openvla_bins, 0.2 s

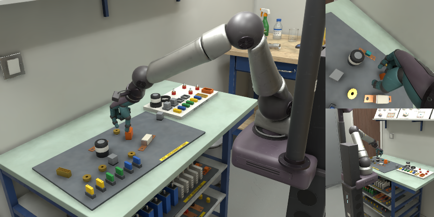R -150 66 1194, 4 91 42, -77 -24 59, 21, tips 15 21 125, 15 72 126, 7 44 74, -10 40 66, -21 39 60. Base. Camera 654, -4 -91 -41

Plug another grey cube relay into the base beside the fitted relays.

118 147 100 128 130 129 57 128 128 128 128 128 128 128 128 128 128 128 128 128 128 128 128 128 128
